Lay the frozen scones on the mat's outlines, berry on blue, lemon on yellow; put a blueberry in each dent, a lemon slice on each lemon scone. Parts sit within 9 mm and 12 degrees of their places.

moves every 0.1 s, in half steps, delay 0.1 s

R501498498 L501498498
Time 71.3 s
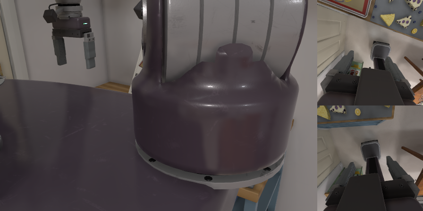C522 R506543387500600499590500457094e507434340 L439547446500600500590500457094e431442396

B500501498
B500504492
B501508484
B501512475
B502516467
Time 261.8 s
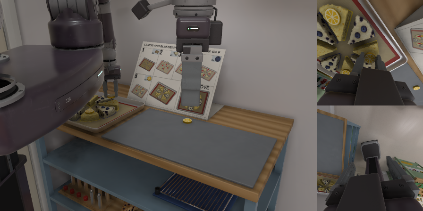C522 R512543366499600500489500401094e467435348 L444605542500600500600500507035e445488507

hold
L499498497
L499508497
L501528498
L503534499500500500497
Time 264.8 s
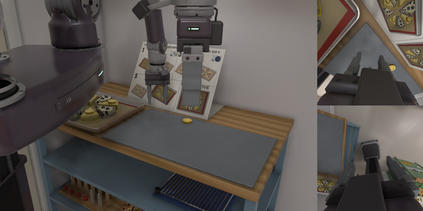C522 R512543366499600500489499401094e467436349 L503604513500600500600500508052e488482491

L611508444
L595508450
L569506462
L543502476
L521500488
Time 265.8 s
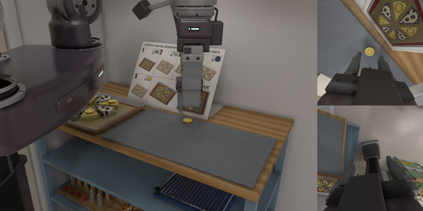C522 R512543366499600500489500401094e467435349 L526606501500600500600500508052e503486480

hold
hold
L496498498
hold
L496496498
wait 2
L498522499
L498544499
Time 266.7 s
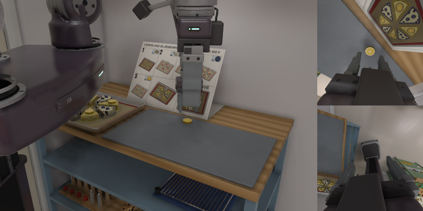C522 R512543366499600500489500401094e467435349 L526606501500600500600500508052e503488481

L498544499
L498534499
L496520498
L496510498
hold
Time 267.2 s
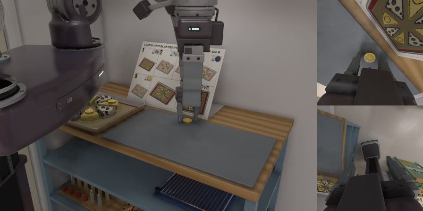C522 R512543366499600500489500401094e467435349 L526616501500600500600500508052e504496482

hold
L498498499501498498480
hold
L498496499500500500500
hold
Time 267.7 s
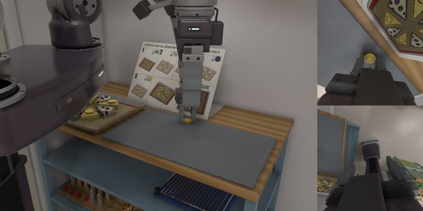C522 R512543366499600500489499401094e467435349 L526617501500600500600500508035e504496482

L499494497
L499482497500500500496
L498466499
Re502502501 L498454499e500458500
L496452498
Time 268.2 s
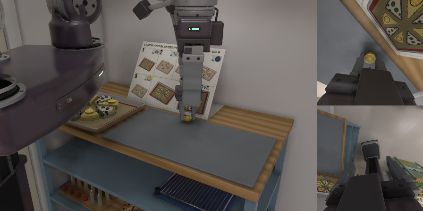C522 R512543366499600500489499401094e467436349 L526612501500600500600500508035e504490481

L498470499
L498488499
hold
hold
L479496508
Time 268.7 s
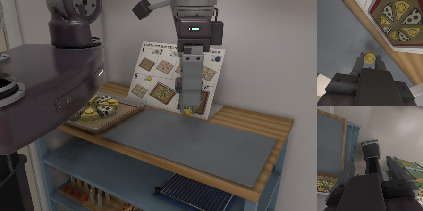C522 R512543366499600500489499401094e467436349 L526607501500600500600500508035e503487481

L456492519
L430490531
L406488539
L390486545
L382488548
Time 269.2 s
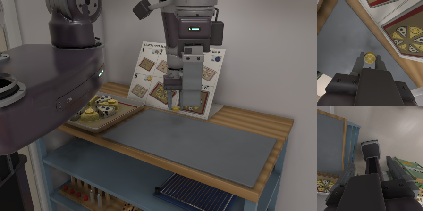C522 R512543366499600500489500401094e467436349 L508605509501600500600499508035e490482491

L376490545
L376490542
L374492537
L372492536
L372494532
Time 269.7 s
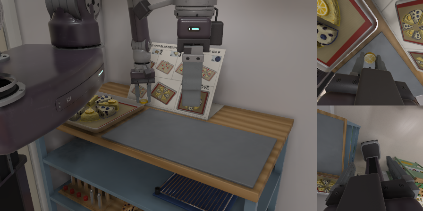C522 R512543366499600500489500401094e467436348 L475603522501600500600499508035e465479501

L372498527
L372500523
L371500520
L368502517
L369502515502500501500
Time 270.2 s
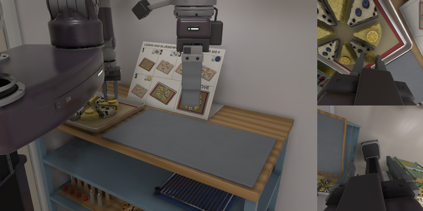C522 R512543366499600500489500401094e467436348 L439603529501600500600499508035e438481504

L370504509
L373506506
L383506504
L399506503
L428504501
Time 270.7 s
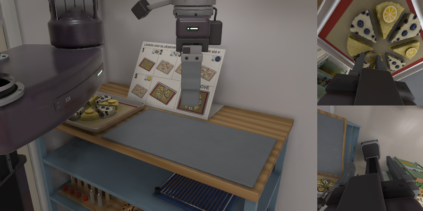C522 R512543366499600500489500401094e467436348 L405605531501600500600499508035e416487500

L456502499
L479500499
hold
hold
L501498498500502500500
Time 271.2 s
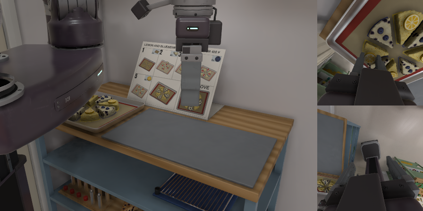C522 R512543366499600500489500401094e467436349 L397605532500600500600500508035e412489499

hold
hold
hold
hold
L505498498
hold
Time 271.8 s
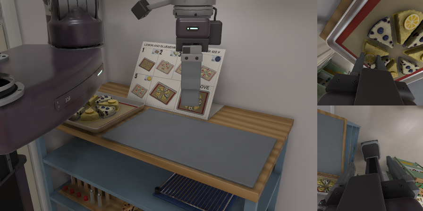C522 R512543366499600500489500401094e467436348 L397605532500600500600500507035e412489499

hold
hold
L501516498
L504534497500498500500
L504530497
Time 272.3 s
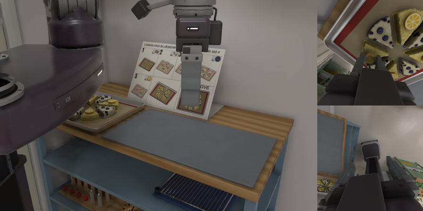C522 R512543366499600500489500401094e467436348 L397609532501600500600499508035e412492500

L501516498502500501514
L501504498502500501509
hold
hold
hold
hold
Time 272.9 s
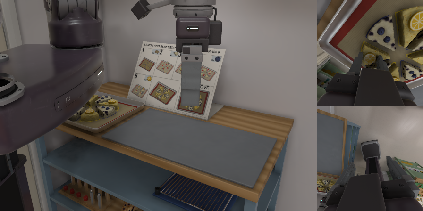C522 R512543366499600500489500401094e467436348 L398612532500600500600500508044e412494500

L501476498
L504452497
L519438498
L539432501
L578442499
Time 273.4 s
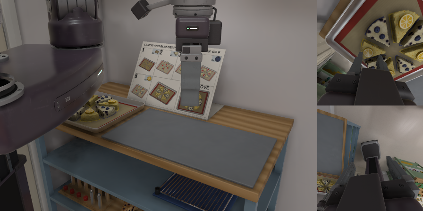C522 R512543366499600500489499401094e467436348 L402599532500600501600500508044e416482499

L613454496498500499500
L630464489
L631470481498500499537
L630474469
L627476461
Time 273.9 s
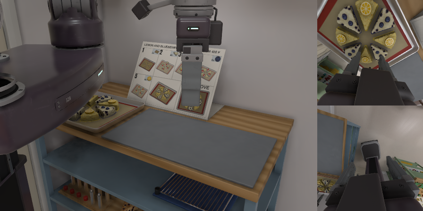C522 R512543366499600499489499401094e467436349 L435590528499600500600501508081e438470499

Re500502500 L624480453e588470493
L622484445
L619488437
L613488430
L601490428
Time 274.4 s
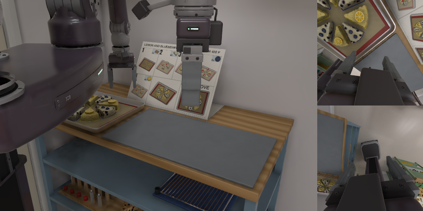C522 R512543366499600499489499401094e467436348 L468586513500600501600500508081e463462493

L580492434
L555494449
L534496465
L518496482
hold
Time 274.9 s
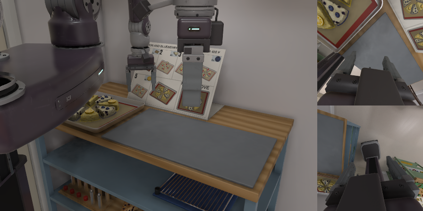C522 R512543366499600500489499401094e467436349 L482585501500600500600500508081e474460487

hold
L498498499500500500500
hold
hold
hold
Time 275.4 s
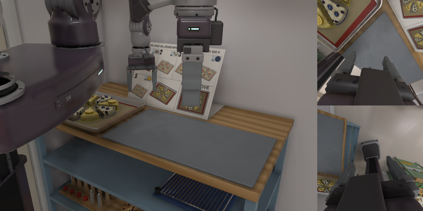C522 R512543366499600500489500401094e467436348 L482585501500600500600500508081e475460487

hold
L496500498
hold
L496498498
hold
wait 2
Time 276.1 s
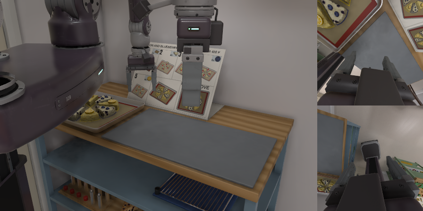C522 R512543366499600500489500401094e467436348 L482585501500600500600500508081e474460487

hold
hold
hold
hold
hold
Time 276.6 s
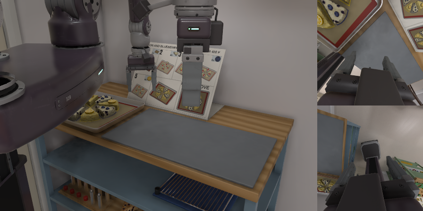C522 R512543366499600500489500401094e467436348 L482585501500600500600500508081e474460487

done
